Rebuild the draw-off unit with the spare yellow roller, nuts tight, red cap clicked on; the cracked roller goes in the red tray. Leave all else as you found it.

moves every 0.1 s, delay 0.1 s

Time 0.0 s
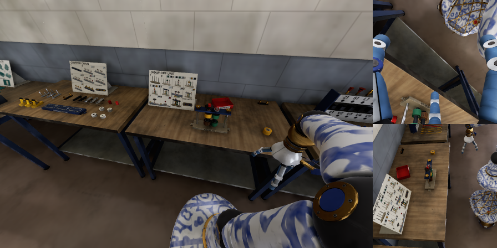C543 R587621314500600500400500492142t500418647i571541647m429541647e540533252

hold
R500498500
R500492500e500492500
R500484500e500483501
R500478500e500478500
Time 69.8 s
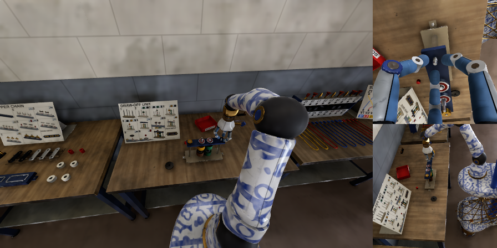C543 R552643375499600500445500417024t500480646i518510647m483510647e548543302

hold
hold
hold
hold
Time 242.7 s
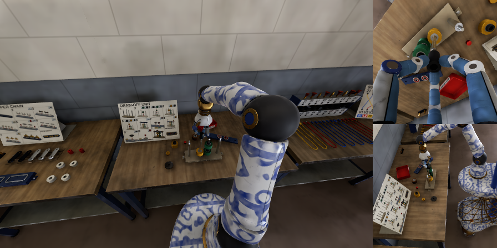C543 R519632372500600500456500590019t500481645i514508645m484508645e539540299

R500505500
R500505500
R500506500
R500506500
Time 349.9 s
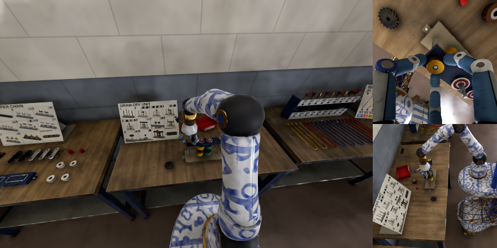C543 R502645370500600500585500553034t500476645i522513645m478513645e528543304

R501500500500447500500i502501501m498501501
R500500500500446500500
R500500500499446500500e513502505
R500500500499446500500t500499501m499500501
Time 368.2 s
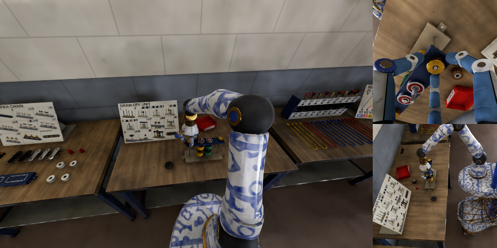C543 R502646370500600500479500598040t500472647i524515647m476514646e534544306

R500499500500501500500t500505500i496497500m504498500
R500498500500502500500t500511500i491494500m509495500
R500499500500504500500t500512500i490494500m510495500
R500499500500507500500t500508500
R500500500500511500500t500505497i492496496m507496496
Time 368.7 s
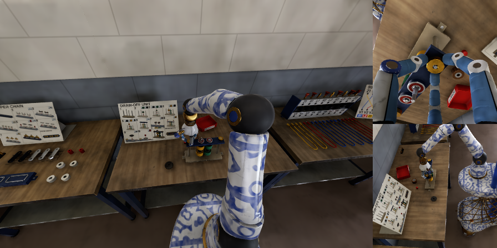C543 R502646370500600500483500599026t500480647i519511648m481511647e533543306

R500500500500514500500t500512492i483490489m517490489
R500500500500513500500t500520487i474486481m525485482
R500500500500511500500t500519489i474487483m523485484
R500499499500514500500t500516492i477490487m519486488
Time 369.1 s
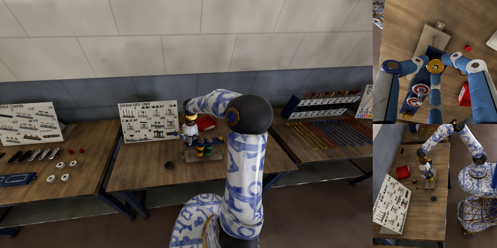C543 R502646370500600500501500600023t500481645i518508646m484511645e532543305

R500498500500520500500t500517491i475490485m519484486
R500499500500523500500t500518491i473491484m520483486
R500499500500524500500m519481485
R500498500500524500500i471494485m518479486
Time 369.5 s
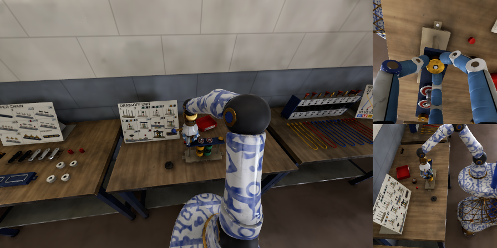C543 R502646370500600500529500596023t500482645i520505646m487514645e530543305

R500498500500523500500i470496485m516477486
R501499500500518500500i472499485m516475485
R501499499500512500500i472501486m515473485
R502498499500509500500i472503487m514471485
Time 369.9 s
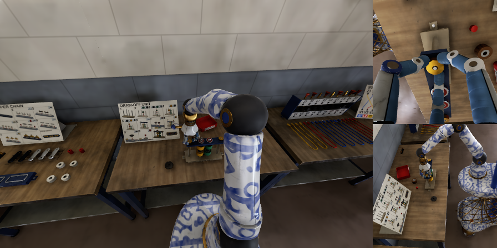C543 R502646370499600500555501583022t500482645i518502644m487517645e529543304

R502498499500509500500i472504487m513469484
R502499499500509500500
R501499499500497500500t501519490i472506487m512467484
hold
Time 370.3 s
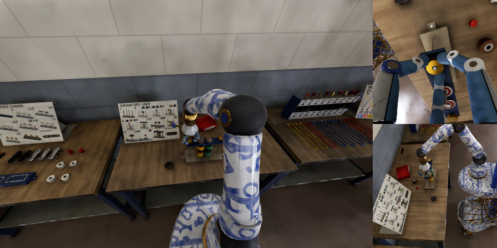C543 R502646370499600500563501577022t500481645i518502644m487517645e529543304

R501499499t501519490i472507487
hold
Rt501519490i472507487m514467483
R501499499500500500500
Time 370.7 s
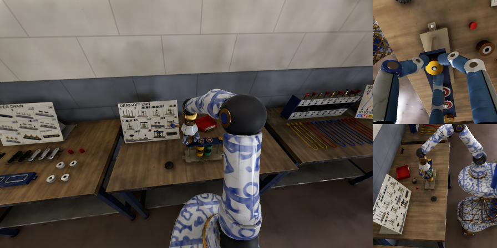C543 R501646370499600500559501581022t500481645i517504645m485516646e529543304

hold
R501500499
Rt501520490i479496489
Rt501521489i498488498m514470483
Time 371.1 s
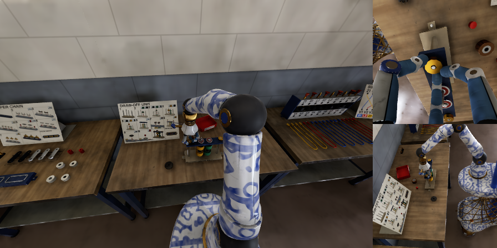C543 R502646370499600500558501581021t500481646i493516635m482506645e529543305

Rt501522488i513491507m520479483
Rt500519490i502479498m520507494
Rt500520490i500483497m513505497
Rt500513494i503485500m509507500
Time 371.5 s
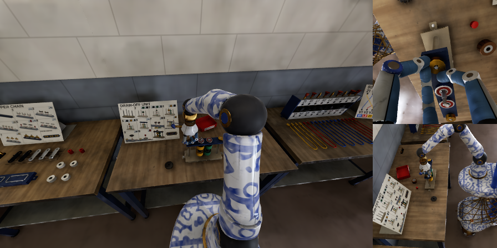C543 R502646370500600500559500581018t500483646i491518636m491488636e529543305

R500500502t500495499i519494507m493516507
Rt500477500i537505510m475526510
Rt500474500i545509510m468530510
Rt500477501i549511509m465533508
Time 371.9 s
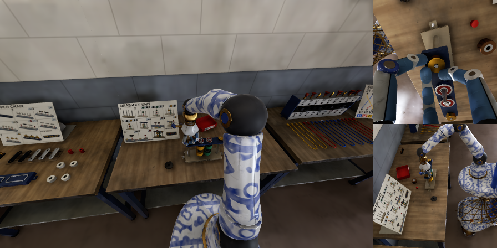C543 R502645370499600500559500581041t500466646i514520644m475506645e529543304

Rt500490500i533505502m483520501
R500499499500500500500i511499500m496509500
R501498499i500496500m504502500
R500498500i495497500
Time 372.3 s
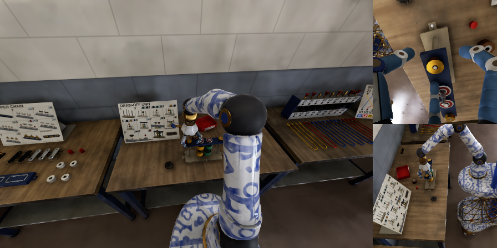C543 R502645370499600500559500581077t500456646i542524646m459524646e529543304

R500498500
R500492500
R500484500
R500476499
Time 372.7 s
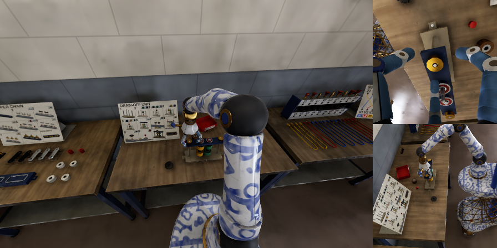C543 R502642370499600500559500581073t500456646i539522646m461522646e529542303

R500470499
R496473498
R489483495
R479497489
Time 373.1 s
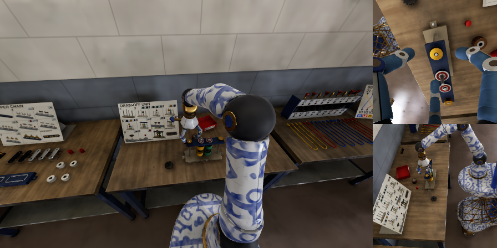C543 R499632369499600500559500581073t500456646i539522646m462522646e528540298

R469509484
R463520481500501500500
R461526481
R463531481500501500500
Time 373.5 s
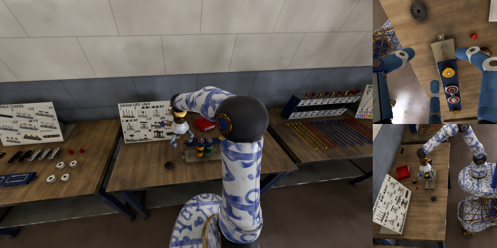C543 R485639362500600500560500580073t500456646i539522646m462522646e524541299

R466534482
R470535484
R474532486
R480525489
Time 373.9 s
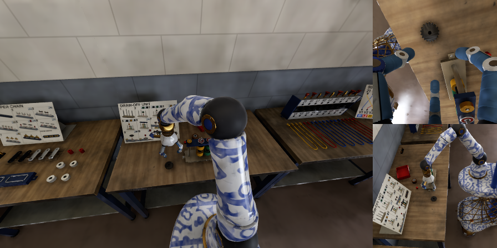C543 R472653354500600500560500580073t500456646i539522646m462522646e516545304

R487516493500501500500
R493508496
hold
hold
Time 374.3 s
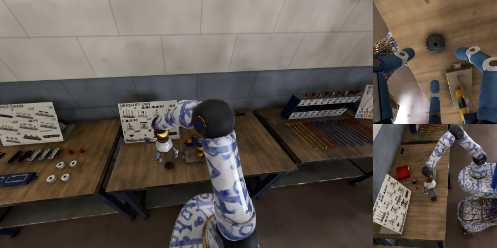C543 R468658352500600500561500579073t500456646i539522646m462522646e513546306

hold
hold
R503504500500502500500
R505508500500504500500
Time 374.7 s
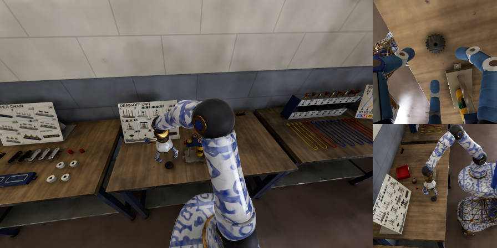C543 R468658352500600500562500579073t500456646i539522646m462522646e513546306

R504516500500504500500
R502523500
R500528500
R500529500
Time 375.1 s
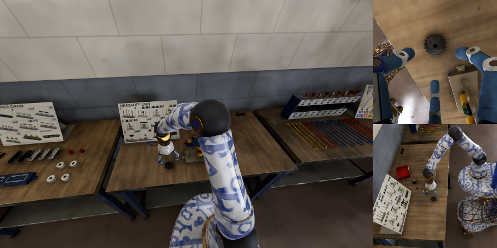C543 R469667352500600499565500576073t500456646i539522646m462522646e511550310

R500529500
R500529500
R500526500
R500522500e496511511
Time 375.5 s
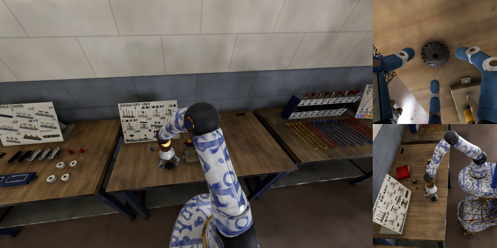C543 R469680352500600499565500576073t500456646i539522646m462522646e507555315

R500517500
R500511500
R500505500
hold
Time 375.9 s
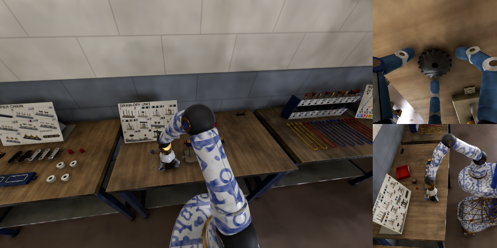C543 R469685352500600500564500576073t500456646i539522646m462522646e506558318

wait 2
Rt500504500i496498500m504498500
hold
Rt500504500m504497500
Rt500504500i496498500m504497500
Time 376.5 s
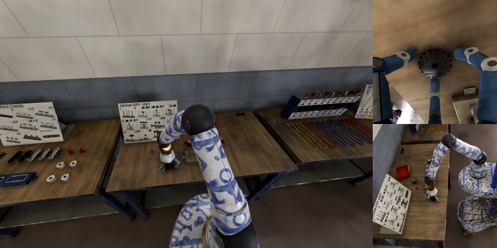C543 R469685352500600500564500576066t500460646i536521646m465521646e506558318

Rt500504500i496498500m504497500
Rt500504500m504498500
Rt500504500i496498500m504498500
Rt500504500i496498500m504498500
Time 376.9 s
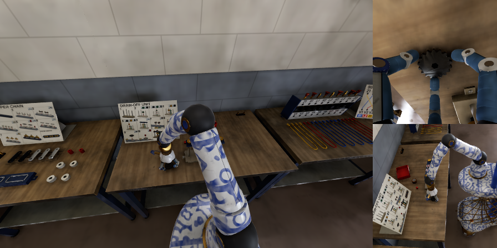C543 R469685352500600500564500576057t500464646i532519646m469518646e506558318

Rt500504500m504498500
Rt500499500i496498500m504498500
Rt500501500i498499500m502499500
Rt500504499i494496498m506497498
Rt500509498i490494497m510494497
Rt500509497i489493496m511494496
hold
R500495500t500513496i484491494m516491494
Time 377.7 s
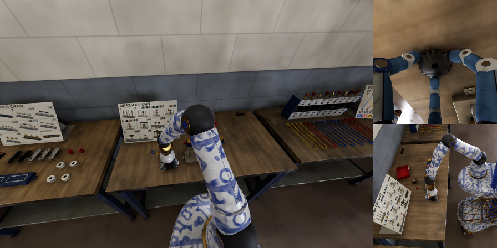C543 R469685352500600500564500576050t500466646i529517646m472516646e506558318

R500486500t500516495i481489492m519489492
R500473500i480489492m519488491
R501461500
R501455500i481488492
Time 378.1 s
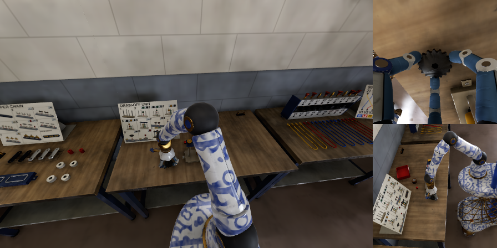C543 R469675353500600500564500576049t500467646i529517646m472516646e510553313

R501453500500499500500m519489492
R506453502500494500500
R515453506500488500500
R524454509499482500500
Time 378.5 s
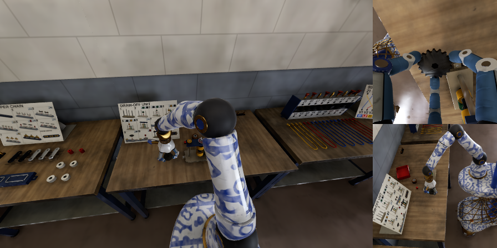C543 R473655354500600501558500582049t500467646i529517646m473516646e517544304

R530456511499477500500
R535459514499474499500
R540463515500474499500
R544469517500474500500
